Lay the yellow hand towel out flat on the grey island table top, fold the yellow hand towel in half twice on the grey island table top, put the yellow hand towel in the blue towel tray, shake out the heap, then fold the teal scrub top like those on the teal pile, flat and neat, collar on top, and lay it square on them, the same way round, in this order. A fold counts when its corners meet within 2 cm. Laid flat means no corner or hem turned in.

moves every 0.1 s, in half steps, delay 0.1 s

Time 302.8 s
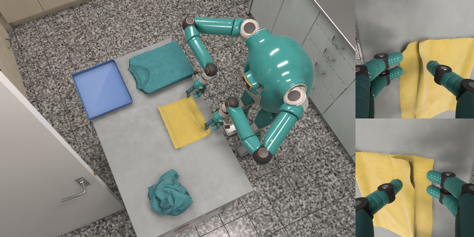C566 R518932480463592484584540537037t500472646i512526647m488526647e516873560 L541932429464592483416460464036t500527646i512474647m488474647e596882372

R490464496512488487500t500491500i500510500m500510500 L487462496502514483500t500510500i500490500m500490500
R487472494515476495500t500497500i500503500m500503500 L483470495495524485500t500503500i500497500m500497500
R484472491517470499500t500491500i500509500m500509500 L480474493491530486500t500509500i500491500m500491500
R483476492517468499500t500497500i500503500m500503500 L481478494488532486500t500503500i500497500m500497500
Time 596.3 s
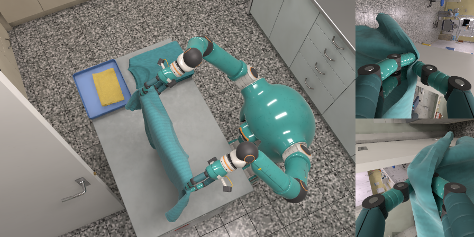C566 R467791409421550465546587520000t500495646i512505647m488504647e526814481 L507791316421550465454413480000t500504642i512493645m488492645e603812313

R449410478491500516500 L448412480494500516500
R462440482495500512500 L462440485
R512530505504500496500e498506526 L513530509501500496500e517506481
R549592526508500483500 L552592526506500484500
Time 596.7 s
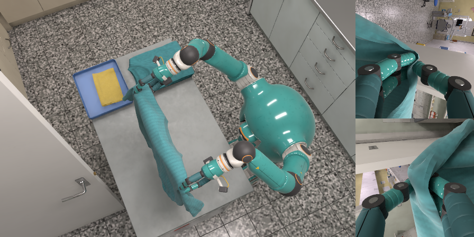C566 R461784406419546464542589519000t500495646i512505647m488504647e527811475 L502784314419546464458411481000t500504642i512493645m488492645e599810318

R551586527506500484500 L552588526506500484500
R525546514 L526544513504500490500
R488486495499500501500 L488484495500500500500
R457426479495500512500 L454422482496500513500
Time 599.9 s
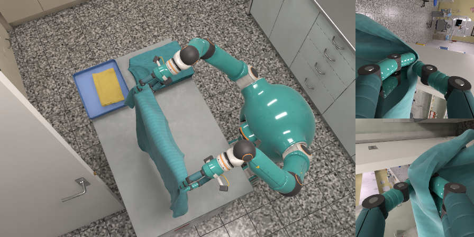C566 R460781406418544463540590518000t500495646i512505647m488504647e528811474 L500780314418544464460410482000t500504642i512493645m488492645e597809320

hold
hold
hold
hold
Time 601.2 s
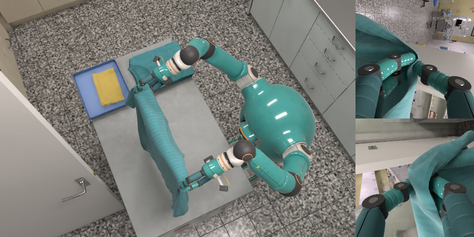C566 R460781406418544463540590518000t500495646i512505647m488504647e528811473 L500780314418544464460410482000t500504642i512493645m488492645e597809320

hold
hold
hold
hold
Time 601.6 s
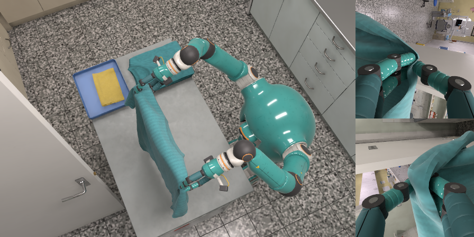C566 R460781406418544463540590518000t500495646i512505647m488504647e528811473 L500780314418544464460410482000t500504642i512493645m488492645e597809320

hold
B500500501
B499500507
B498500517
B497499529
B496499540
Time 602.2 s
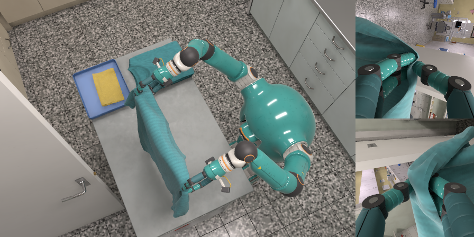C566 R461781401419544461540590519000t500495646i512505647m488504647e526811469 L504780311419544461461410481000t500504642i512493645m488492645e603809319

B495499550
B495499559
B494499566
B493498572
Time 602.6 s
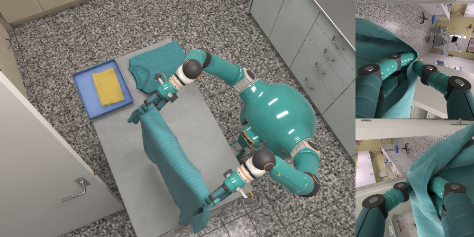C566 R468781377427544448536590525000t500495646i512505647m488504647e521811454 L525780295426544448464410475000t500504642i512493645m488492645e622809319

B492498576
B492498579
B493498579
B493498578
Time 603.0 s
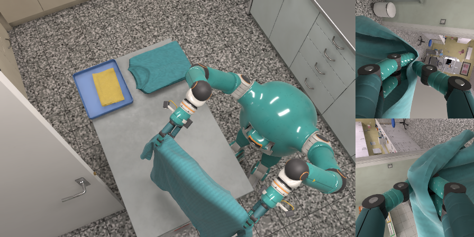C566 R485781346440544433530590533000t500495646i512505647m488504647e519811432 L560780279440543433471410467000t500504642i512493645m488492645e649809325

B493498575
B493499570
B494499563
B495499555
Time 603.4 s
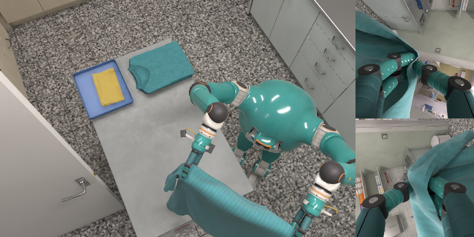C566 R507781320456544422522590538000t500495646i512505647m488504647e521811413 L595780271456544422479410462000t500504642i512493645m488492645e671809335

Li500515493 B495499546
B496499536
B498499525
B499500513
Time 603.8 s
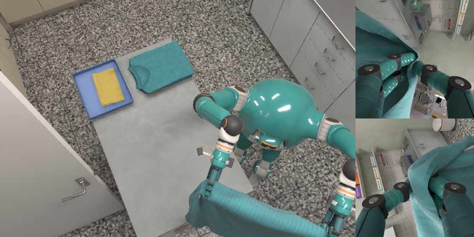C566 R523781308467544417517590541000t500495646i512505647m488504647e524811402 L616780270466544417484410459000t500504642i512493645m488492645e682809342

hold
hold
hold
hold
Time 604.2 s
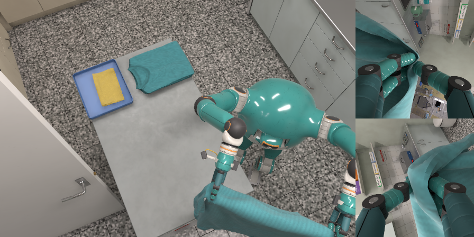C566 R524781306468544416516590541000t500495646i512505647m488504647e525811402 L618780270468544416485410459000t500504642i512493645m488492645e682809343

hold
hold
hold
hold
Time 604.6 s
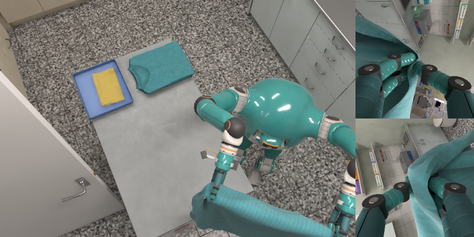C566 R524781306468544416516590541000t500495646i512505647m488504647e525811402 L618780270468544416485410459000t500504642i512493645m488492645e682809343

R484516470496492502500 L496516513496492502500
R467534438489484503500 L491532525490482502500
R458544424487480502500 L489542527487480502500
R458538427487478505500 L484540529489480503500
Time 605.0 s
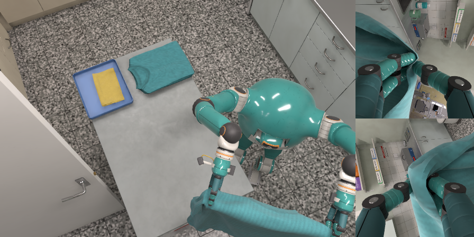C566 R520786298474540412512592538000t500495646i512505647m488504647e520817399 L617785273474539412489408463000t500504642i512493645m488492645e687811342

R461536433487478505500 L489538530489480503500
R463538437486480504500 L487538532490480502500
R465544449492484500500 L478546534496482502500
R467550465499488501500 L464552537500486500500
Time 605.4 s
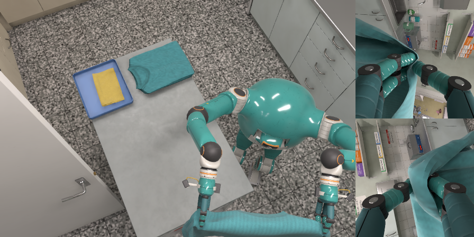C566 R513794283487531406504595531000t500495646i512505647m488504647e516826394 L614793280487531406496405469000t500504642i512493645m488492645e686811341

R468552473501488501500 L458556540503488500500e466492502
R468554476501488499500 L458556540503490500500
R469552477501488499500 L458554540503490500500
R470556476503490500500 L458558537504488498500
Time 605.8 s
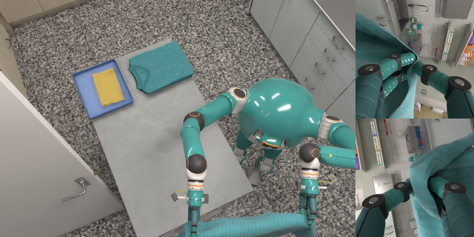C566 R506805277495532405502595532000t500495646i512505647m488504647e512832391 L606805288495532405499405468000t500504642i512493645m488492645e678810341

R469554475501490501500 L457556539503488500500
R468556476501488501500 L458556540503488500500
R468556476500488500500 L460554542503488500500
R469556477501488499500 L461554540503490500500e444502511
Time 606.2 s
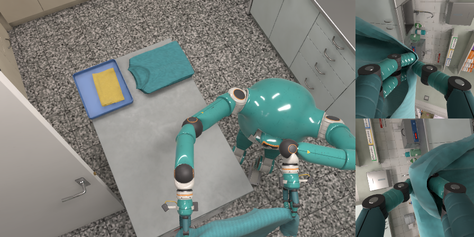C566 R499817272503533406498594533000t500495646i512505647m488504647e512839387 L597817296503534406501406466000t500504642i512493645m488492645e666810342

R471562487503490500500 L465562533504490501500
R476570497506490503500 L472570525506488500500e451508507
R476566505506490503500 L473572524507488501500e454502512
R478572507507488501500 L473574524507490501500e453500516
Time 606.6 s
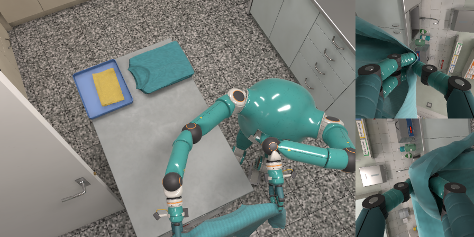C566 R494831269510536407495593536000t500495646i512505647m488504647e510846386 L590831303511537408504407464000t500504642i512493645m488492645e655811344

R478576504507488501500 L471576523507490501500e450504517
R478572504506488500500 L471574523507488501500
R478576504507490501500 L472574525507488501500e446512518
R476574505507490501500 L472574525507490501500e446514521
